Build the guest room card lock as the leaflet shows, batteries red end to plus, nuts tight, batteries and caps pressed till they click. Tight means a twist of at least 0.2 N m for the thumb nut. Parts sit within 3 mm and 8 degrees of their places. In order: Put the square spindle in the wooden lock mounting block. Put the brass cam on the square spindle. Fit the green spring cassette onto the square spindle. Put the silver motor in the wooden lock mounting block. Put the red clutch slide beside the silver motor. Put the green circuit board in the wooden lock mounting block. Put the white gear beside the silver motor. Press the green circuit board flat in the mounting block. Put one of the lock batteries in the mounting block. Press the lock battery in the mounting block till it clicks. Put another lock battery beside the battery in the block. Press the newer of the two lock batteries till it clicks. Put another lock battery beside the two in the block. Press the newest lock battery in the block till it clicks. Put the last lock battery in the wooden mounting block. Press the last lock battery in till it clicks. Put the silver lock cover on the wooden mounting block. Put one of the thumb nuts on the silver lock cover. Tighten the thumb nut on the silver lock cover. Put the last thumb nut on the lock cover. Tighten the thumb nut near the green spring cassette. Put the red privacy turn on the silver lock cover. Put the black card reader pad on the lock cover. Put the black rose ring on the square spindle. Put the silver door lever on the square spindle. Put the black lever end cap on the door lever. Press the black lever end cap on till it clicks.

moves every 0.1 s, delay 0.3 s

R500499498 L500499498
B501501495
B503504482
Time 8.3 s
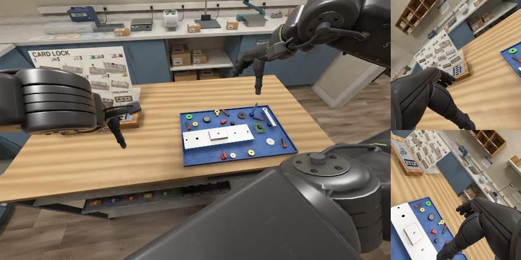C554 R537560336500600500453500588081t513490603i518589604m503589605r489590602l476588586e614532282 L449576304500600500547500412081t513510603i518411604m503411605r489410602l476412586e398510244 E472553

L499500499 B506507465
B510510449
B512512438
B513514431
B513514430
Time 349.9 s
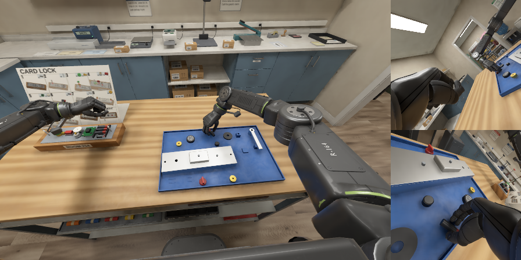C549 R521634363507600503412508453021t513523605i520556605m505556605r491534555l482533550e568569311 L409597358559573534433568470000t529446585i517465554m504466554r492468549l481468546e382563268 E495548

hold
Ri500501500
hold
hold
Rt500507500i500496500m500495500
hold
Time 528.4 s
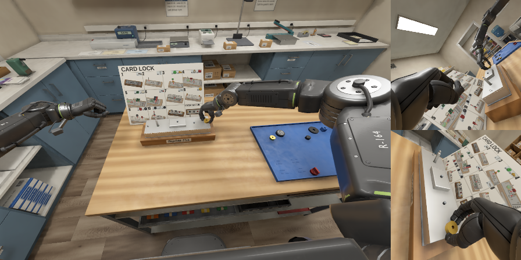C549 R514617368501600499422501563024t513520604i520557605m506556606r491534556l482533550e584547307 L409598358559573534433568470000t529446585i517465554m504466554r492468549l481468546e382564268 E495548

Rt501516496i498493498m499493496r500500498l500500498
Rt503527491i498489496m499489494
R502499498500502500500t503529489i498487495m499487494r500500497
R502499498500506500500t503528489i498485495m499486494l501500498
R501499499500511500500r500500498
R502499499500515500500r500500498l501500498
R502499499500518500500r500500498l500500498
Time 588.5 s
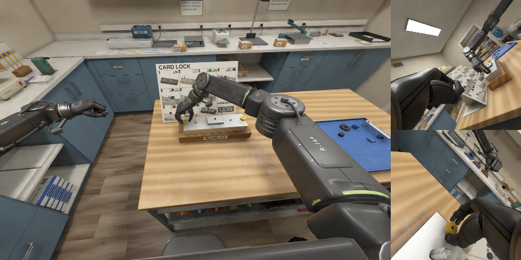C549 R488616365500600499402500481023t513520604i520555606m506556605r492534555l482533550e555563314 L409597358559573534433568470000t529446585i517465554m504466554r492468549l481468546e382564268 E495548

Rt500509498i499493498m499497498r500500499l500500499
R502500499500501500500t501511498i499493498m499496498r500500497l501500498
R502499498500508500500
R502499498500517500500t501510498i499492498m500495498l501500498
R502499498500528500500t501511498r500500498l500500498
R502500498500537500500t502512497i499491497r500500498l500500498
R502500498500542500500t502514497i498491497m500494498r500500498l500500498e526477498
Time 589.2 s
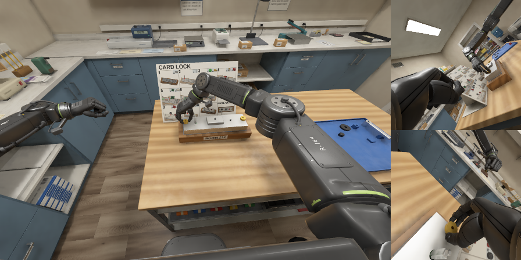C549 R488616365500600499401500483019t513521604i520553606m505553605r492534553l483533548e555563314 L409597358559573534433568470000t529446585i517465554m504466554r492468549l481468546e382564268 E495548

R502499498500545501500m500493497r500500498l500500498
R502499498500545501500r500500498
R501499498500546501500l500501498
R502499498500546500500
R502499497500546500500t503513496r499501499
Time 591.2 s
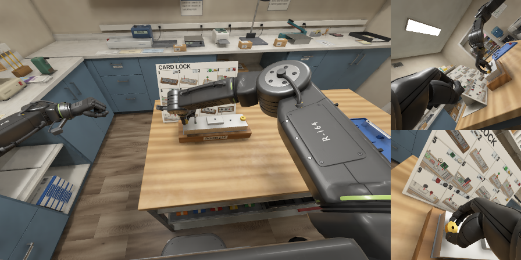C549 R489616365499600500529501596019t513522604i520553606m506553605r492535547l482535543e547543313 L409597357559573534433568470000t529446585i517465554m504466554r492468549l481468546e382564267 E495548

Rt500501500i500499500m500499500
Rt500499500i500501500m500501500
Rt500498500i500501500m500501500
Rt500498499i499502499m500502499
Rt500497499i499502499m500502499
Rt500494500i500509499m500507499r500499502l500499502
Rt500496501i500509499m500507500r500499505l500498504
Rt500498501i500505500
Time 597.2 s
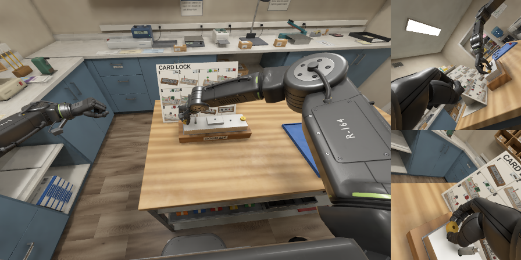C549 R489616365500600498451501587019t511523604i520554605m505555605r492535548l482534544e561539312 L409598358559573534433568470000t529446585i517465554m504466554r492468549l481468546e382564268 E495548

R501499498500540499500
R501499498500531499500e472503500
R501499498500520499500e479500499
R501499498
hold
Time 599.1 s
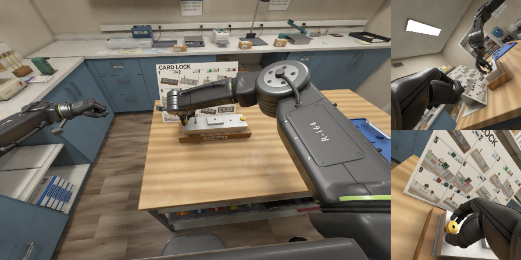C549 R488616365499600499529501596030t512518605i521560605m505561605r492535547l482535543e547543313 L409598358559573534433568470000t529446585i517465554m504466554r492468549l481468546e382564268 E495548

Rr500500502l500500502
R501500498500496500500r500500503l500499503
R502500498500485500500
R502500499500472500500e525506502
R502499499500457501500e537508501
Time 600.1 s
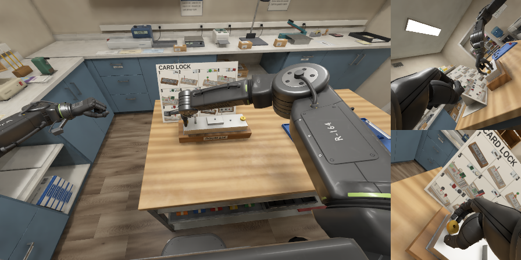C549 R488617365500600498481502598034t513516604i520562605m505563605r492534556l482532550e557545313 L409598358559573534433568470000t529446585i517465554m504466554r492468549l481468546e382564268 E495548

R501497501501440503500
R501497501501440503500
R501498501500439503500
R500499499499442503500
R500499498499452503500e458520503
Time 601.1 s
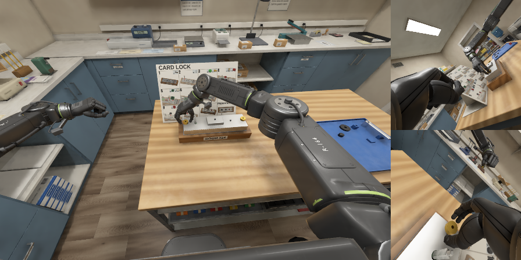C549 R489616365500600498401500489034t513516604i520562605m505563605r492534556l482532550e557564313 L409598358559573534433568470000t529446585i517465554m504466554r492468549l481468546e382564268 E495548

hold
hold
Rt500501500i500499500m500499500
Rt500505500i500495500m500495500
Rm500495500
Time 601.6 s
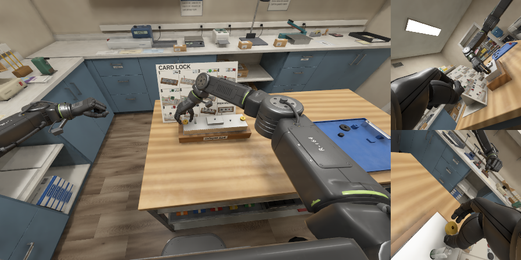C549 R488616365500600498402500480034t513516604i520562605m505563605r492534556l482532550e554563314 L409598358559573534433568470000t529446585i517465554m504466554r492468549l481468546e382564268 E495548

Rt500505500i500495500m500495500
Rt500504500i500495500m500495500
Rt500499500i500495500m500495500
Ri500494500m500495500
Rt500502500i500498500m500499500
Rt500509499i500497499m500498499r500500499l501501499
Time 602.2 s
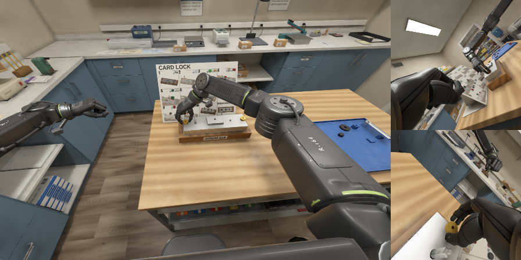C549 R488616365500600498402500481023t513521605i520556606m505556605r492534556l482532550e554563314 L409598358559573534433568470000t529446585i517465554m504466554r492468549l481468546e382564268 E495548

Rt501515497i499496498m500496498r500500497l501500498
Rt501516495i499494497m500494497l501500498
R501500498500506500500t502514496i499493498l500500498
R501499498500515500500t502515496i499491498m500492497r500500498l500500498
R501499498500526500500r500500498
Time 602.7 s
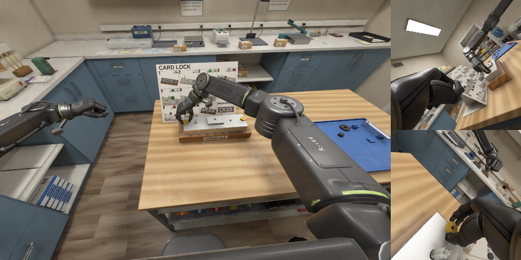C549 R488616365500600498402500481020t513521605i520554606m505554606r492534555l482533549e554563314 L409598358559573534433568470000t529446585i517465554m504466554r492468549l481468546e382564268 E495548

R502500498501535500500i498492498r500500498l501500498
R502500498501541500500e529479498
R502499498500544501500r500500498l500500498e521470499
R502499498500546501500
R501499498500546501500
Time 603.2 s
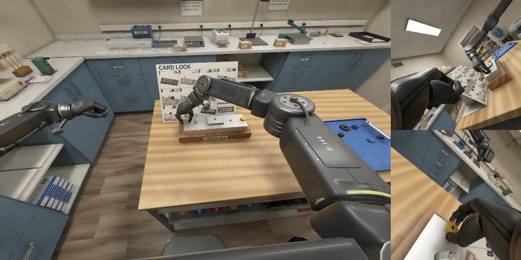C549 R488616365501600498400501504019t512522604i521553606m506554605r492533551l483533546e561562313 L409598358559573534433568470000t529446585i517465554m504466554r492468549l481468546e382564268 E495548

R501499498500546500500t503515496r499501498l500501499
R501499497500545500500
R501499498500546500500e475470498
R501499498501546500500e476484500
R501499498501546500500m499492497r500501499l500501499e480502502
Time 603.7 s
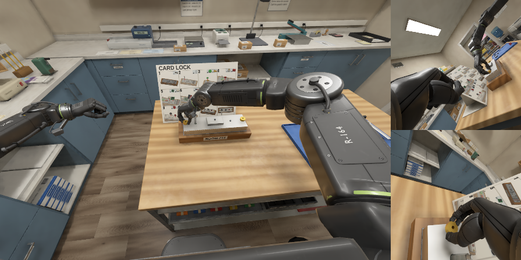C549 R488617365500600498422501562019t512522604i520553606m506554605r492534549l482533544e566547312 L409598358559573534433568470000t529446585i517465554m504466554r492468549l481468546e382565268 E495548

R501499498501546499500e481516504
R501499498501546499500
R501499498500546499500
R500499498500540499500
R500499498500532499500
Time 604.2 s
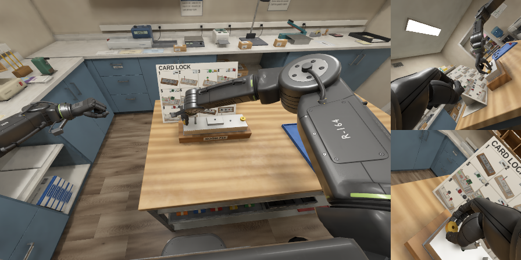C549 R489616365499600498474501597019t512523604i520554606m505554606r492535547l482535543e558541312 L409598357559573534433568470000t529446585i517465554m504466554r492468549l481468546e382564268 E495548

R500499497500520499500
R501499497500511499500
hold
hold
hold
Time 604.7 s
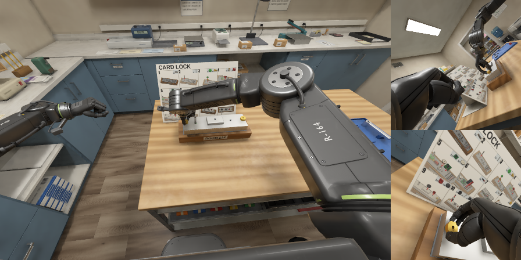C549 R489616365499600499525501597019t513523604i520554606m505554605r492535547l482535543e549544313 L409598357559573534433568470000t529446585i517465554m504466554r492468549l481468546e382564268 E495548

R500499498500500500500t502509498i499494498m500495498r500501500
Rt500502500i500498500m500499500r500501500
Rt500499500i500501500m500501500r500499500
Rt500498500i500501500m500501500r500499500
Rt500498500i500502500m500501500
Rt500497500i500502500m500502500
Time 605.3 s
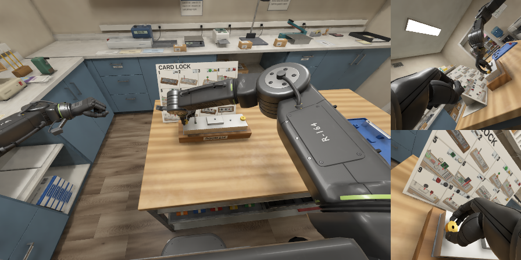C549 R488616365499600500529501596021t513522605i520555606m505555606r492536547l482535543e548544313 L409598357559573534433568470000t529446585i517465554m504466554r492468549l481468546e382564268 E495548

Rt500494500i499508499m500507499r500500501l500500501
Rt500496500i499506499m500507499r500501504l501498502
Rm500504499r500499505l500499504
Rr500499503l500499503
Rr500500502
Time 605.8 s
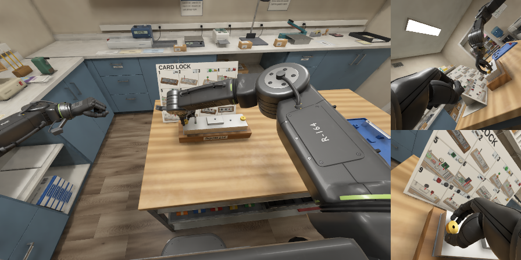C549 R488616365499600499529501596031t513518605i520561606m505561606r492535548l482535543e548545313 L409598358559573534433568470000t529446585i517465554m504466554r492468549l481468546e382564268 E495548

Ri500499500r500500502l500500501
R502499500500497500500l500500501
R502499500500486500500r500500502l500500501
R501499500500473500500r500500502l501500503e519496500
R502499500500458501500e530496500
R502499499500448501500e535497499
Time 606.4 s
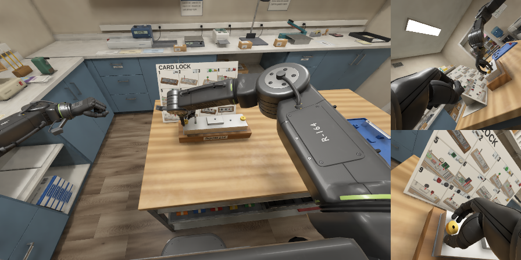C549 R488616365499600499527501596034t513516605i520563605m505563605r492534554l482533547e548545313 L409598358559573534433568470000t529446585i517465554m504466554r492468549l481468546e382564268 E495548

R502500498500442501500e537502498
R502500498500440501500e532507498
R502500498500440502500
R501498500501441502500
R501498501501441502500
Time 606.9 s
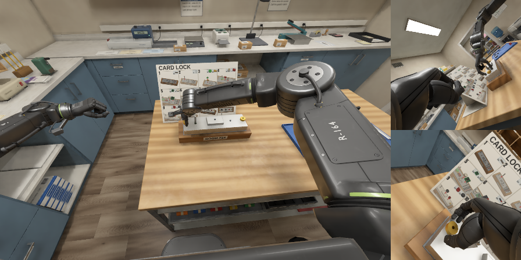C549 R488617365500600498466502594034t513516605i520562605m505563605r492534555l482533550e559544313 L409598358559573534433568470000t529446585i517465554m504466554r492468549l481468546e382565268 E495548

R501498501501441502500
R501499500500439503500
R501499499499441503500
R501500498499450503500
R501500497500463502500
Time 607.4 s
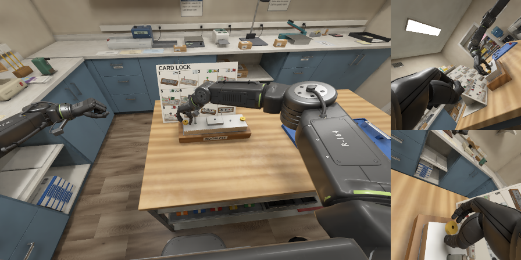C549 R489617365502600499408503539034t513516605i520562605m505563605r492534555l482533550e566554313 L409598358559573534433568470000t529446585i517465554m504466554r492468549l481468546e382565268 E495548

R501500497500479502500
R501499497501490501500
hold
hold
hold
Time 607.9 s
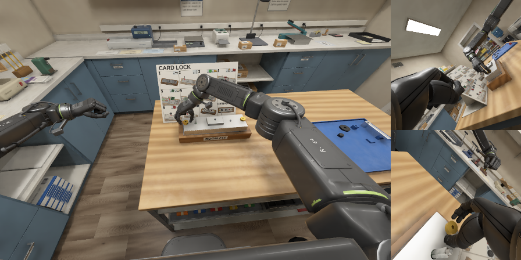C549 R489617365500600498402499483034t513516605i520562605m505563605r492534555l482533550e556565313 L409598358559573534433568470000t529446585i517465554m504466554r492468549l481468546e382565268 E495548

Rt500501500
Rt500505500i500495500m500496500
hold
Rt500505500i500495500m501496500
Rt500505500i500495500m501496500
Rt500500499i500495500m500496500
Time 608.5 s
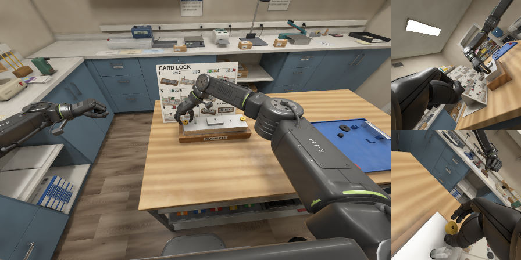C549 R489617365500600499402500481029t513519605i520560605m505561605r492534555l482533550e555565313 L409598358559573534433568470000t529446585i517465554m504466554r492468549l481468546e382565268 E495548

Ri500497500m500496500
R501500498500505500500t500499500i500501500m500496501
R502499499500514500500m500496500e514495500
R502499499500525500500i500501500
R502499498500535500500t500505499i500496499m500498499l500500499
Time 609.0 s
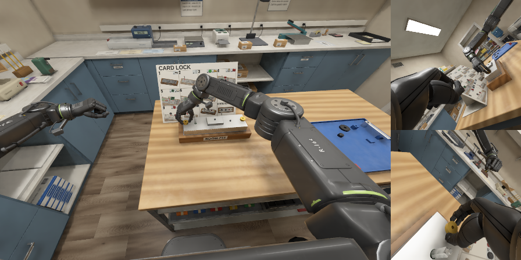C549 R488617365500600499402500481023t513520604i520555606m505555605r492534555l482533550e555565313 L409598358559573534433568470000t529446585i517465554m504466554r492468549l481468546e382565268 E495548

R501499498500541500500t501510498i499493499m500496498r500500498l500500498
R501499498500544500500t501514496i499491498m499494497e520472499
R500498498500545501500t502512497m499493497r500500497l500500498
R501498498500546501500t502513497i499492498m500492498l500500498
R501498498500546501500i499492498m500493498r500500498
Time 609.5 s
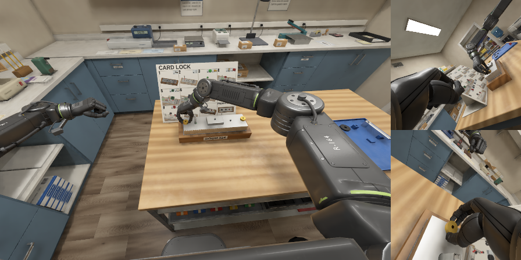C549 R489616365501600499402501521020t512522604i520555606m506554605r492534554l482533549e564561313 L409598358559573534433568470000t529446585i517465554m504466554r492468549l481468546e382564268 E495548

R501498497500546501500r500500498l500500498
R501499497500546500500t503513497r500500498
R500499497500546500500e476484500
R500499498500546500500r500500498l500501498e474493502
R500499497501546500500e476507503
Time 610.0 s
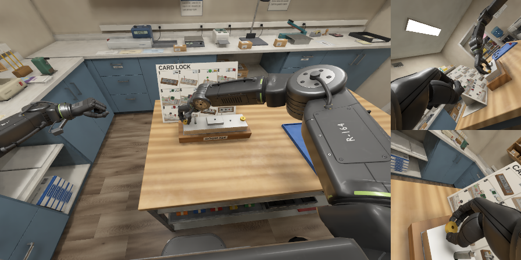C549 R489616365500600498434501575019t511522604i520553606m505553605r492534551l482533546e565545312 L409598358559573534433568470000t529446585i517465554m504466554r492468549l481468546e382564268 E495548

R500499497501546500500e477519505
R500500498500546499500t504513497r500501499l500501499e473522504
R500499498500541499500e470514502
R500500498500533499500e471506500
R500500497500522500500t505513496r499501499l500500499e478502500
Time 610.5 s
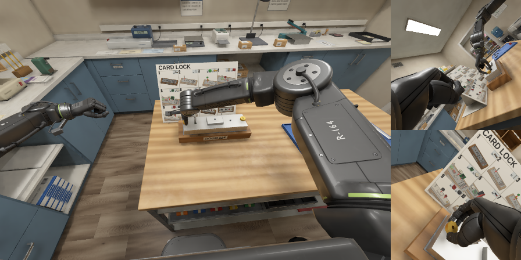C549 R488616365499600499492501600019t511522604i521554606m505554606r492534549l482534544e557543313 L409598357559573534433568470000t529446585i517465554m504466554r492468549l481468546e382565268 E495548

hold
hold
hold
hold
Rt504512497r500501499
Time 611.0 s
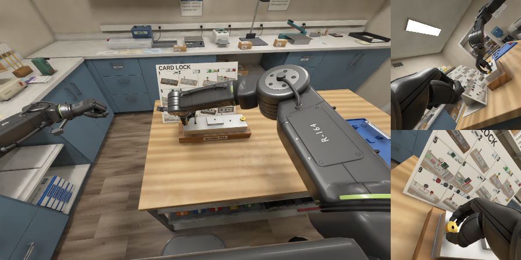C549 R489617365499600500529500596019t512522604i520553606m505553605r491535547l482535543e548546313 L409598358559573534433568470000t529446585i517465554m504466554r492468549l481468546e382565268 E495548

Rt502506499i499496499m500497499
Rt500499500i500501500m500500501r500499500
Rm500501500r500499501
Rt500498500i500502500m500502500
R500500498t500498500i500502500m500502499
Rt500497500i500503500m500503499
Rt501495500i500507499m500508499r500500502l500500502
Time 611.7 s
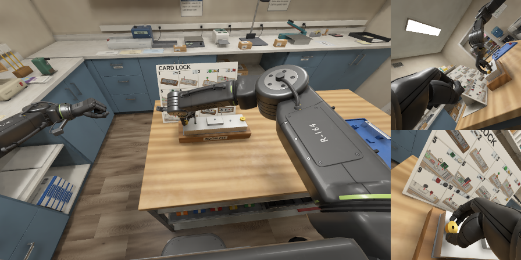C549 R488617365499600500529500596022t512521604i521555606m505555606r491535547l482535543e548546313 L409598358559573534433568470000t529446585i517465554m504466554r492468549l481468546e382565268 E495548

Rt501497500m500508499r500499503l500499503
Ri499504500m500504500l501498505
Rr500499505l500499503
hold
R501499498m500499500l500500501
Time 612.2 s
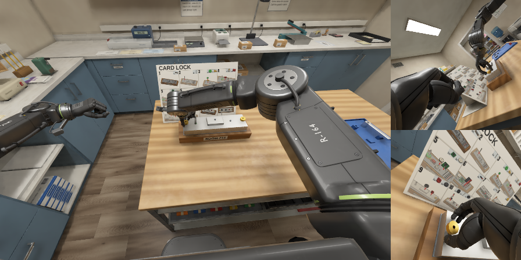C549 R488617365499600500529501596034t513516604i521562605m505564605r491534550l481534545e548546313 L409598358559573534433568470000t529446585i517465554m504466554r492468549l481468546e382565268 E495548

R501499498500493500500r500500502l501500501
R501499498500482500500l501500501
R501499499500467500500l500500501
R502499499500454500500l500500501e533498499
R502498499500445501500l500500501e537500498
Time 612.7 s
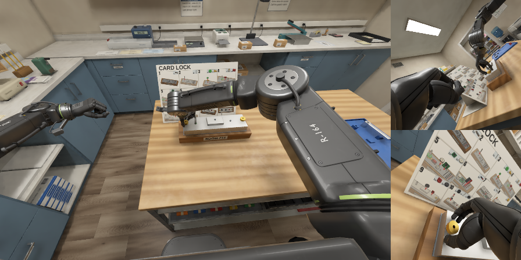C549 R488617365499600499526501597034t513516604i520563606m505563605r491534555l482533548e548546313 L409598358559573534433568470000t529446585i517465554m504466554r492468549l481468546e382565268 E495548

R502499499500440501500e535502497
R502498499500439501500
R502498500500440502500
R501497501501441502500
R501498502501441502500
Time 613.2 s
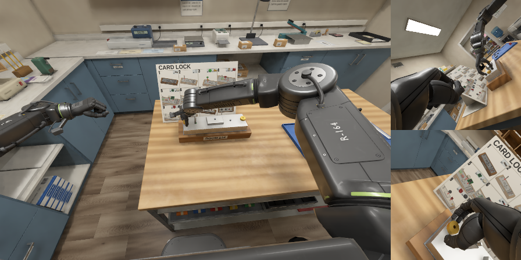C549 R488617365500600498468502595034t513516604i520563606m505563605r491534555l482533549e560544313 L409598358559573534433568470000t529446585i517465554m504466554r492468549l481468546e382564268 E495548

R501499501500440502500
R501500500500439503500
R501500498499444503500
R500500497500454503500
R500499497500469502500
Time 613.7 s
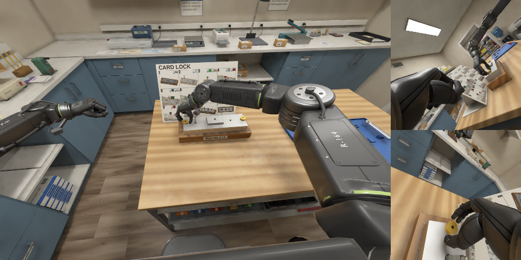C549 R488616366502600498405503532034t513516604i520563606m505563605r491534555l482533549e566555313 L409598358559573534433568470000t529446585i517465554m504466554r492468549l481468546e382564268 E495548

R501499497
hold
hold
hold
hold
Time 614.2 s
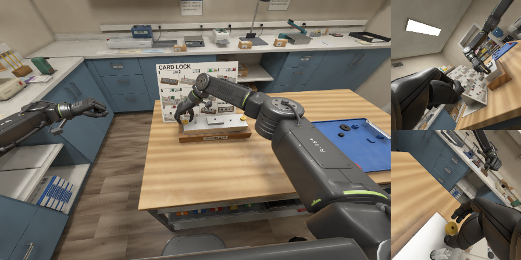C549 R488616365500600498402500481034t513516604i520563606m505563605r491534555l482533549e555565313 L409598358559573534433568470000t529446585i517465554m504466554r492468549l481468546e382564268 E495548

Rt500502500i500496500m501497500l500499501
Rt500504500i500494500m501495500
Rt500504500i500494500m500495500
Rt500504500i500494500m500495500
Rt500504500i500494500m500495500
Ri500494500m500495500
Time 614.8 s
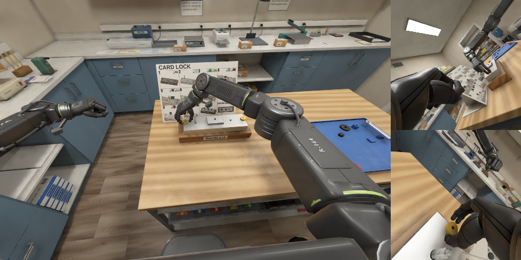C549 R488616365500600498402500481028t513519604i520558606m506559605r491534555l482532550e554565313 L409598358559573534433568470000t529446585i517465554m504466554r492468549l481468546e382564268 E495548

R501499499500501500500t500499500i500499499m500495500
R501499499500508500500t500503500i500496499m500499500e506496500
R501499499500518500500t501509498i499494498m500498498r500500499l501501499e517493500
R502499498500529500500t501515496i499492498m500496497r500500497l501500498e528489499
R502499498500538500500t501515496m499495498l501500498
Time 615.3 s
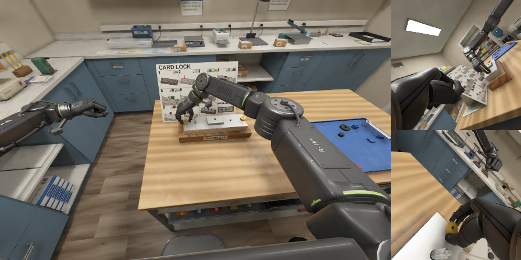C549 R488616365500600498402500482022t513520605i520554606m506554606r491534555l482532550e555565313 L409598358559573534433568470000t529446585i517465554m504466554r492468549l481468546e382564268 E495548

R501499498500543501500l501500498
R501499497500545501500i498492497r500500498l501500498
R501499497500545501500t503513497r500500498e509464499
R501499498500545501500r500500498l500500498e497458499
R501499498500545500500e487459499
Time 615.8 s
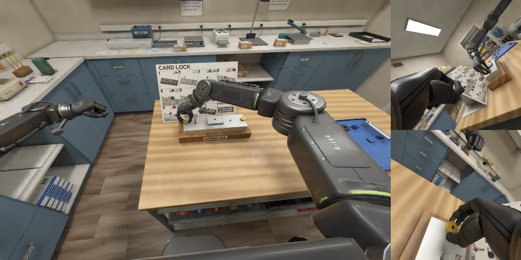C549 R488617365501600498404501526019t512522604i521553606m505554605r492533553l483533548e564560313 L409598358559573534433568470000t529446585i517465554m504466554r492468549l481468546e382564268 E495548

R501499498500546500500i499492498r500500498l500500498
R501498498500546500500
R501498499500546500500
R501498499501546500500i498491497m501493497r500501498l500501499
R501499499501547499500e474507503
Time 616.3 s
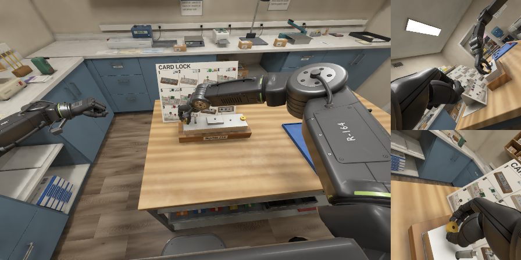C549 R488616365500600498433501574019t512522604i520553605m504554605r492533550l482533545e565544312 L409597358559573534433568470000t529446585i517465554m504466554r492468549l481468546e382564268 E495548

R501499499501547499500
R501499498500545499500
R501499498500538500500
R501499498500529500500e474502500
R501499498500518499500e481499499
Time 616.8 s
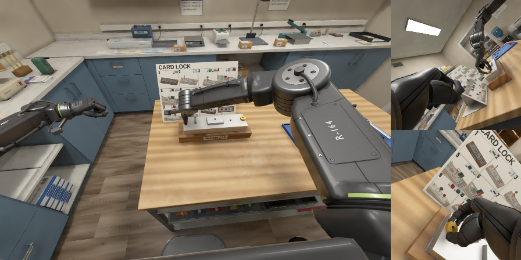C549 R489616365499600499497501600019t512522604i520553605m506554605r492534548l482534544e556543313 L409597358559573534433568470000t529446585i517465554m504466554r492468549l481468546e382564268 E495548

hold
hold
hold
R501499498500500500500
hold
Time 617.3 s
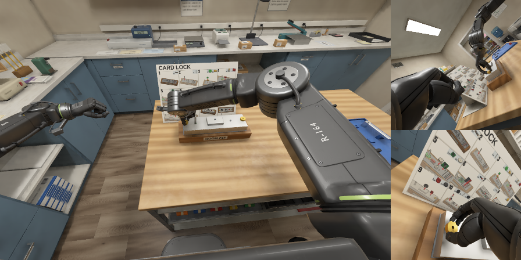C549 R489617365499600500529501596019t512522604i520553605m506554605r492534548l482534544e548544313 L409598358559573534433568470000t529446585i517465554m504466554r492468549l481468546e382564268 E495548

Rt502507498i499496499m500497499r500501500
Rt500499500i500499500m500499500r500500499
Ri500501500m500501500r500499500
Rt500498500i500501500m500501500r500499500
Rt500498500i500502500m500502500
Rt500497500i500502500m500503500
Rt500495500i499508499m500507499r500500502l500500501
Rt500497500m500506500r500501504l500499504
Ri500504500r500500504
Ri500501500m500501500
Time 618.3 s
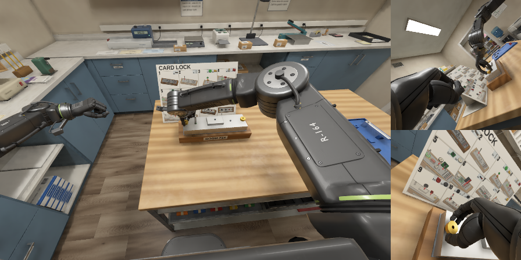C549 R489617365499600500529501596025t512519604i520557606m506557605r492534548l482534544e547544313 L409598358559573534433568470000t529446585i517465554m504466554r492468549l481468546e382564268 E495548

Rr500500502
Rr500500502l500500501
R501499498500494500500
R501499498500483500500r500500502l500500502
R500499498500468501500e528506501
R501499498500455501500
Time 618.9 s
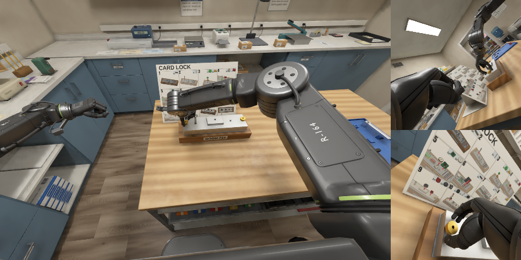C549 R489617365499600499529501596034t512516604i520563605m506563605r492534553l482533548e547544313 L409598358559573534433568470000t529446585i517465554m504466554r492468549l481468546e382565268 E495548

R501499498500446501500
R502499499500441501500
R502499499500439501500
R502499499500438502500
R501498500500439502500
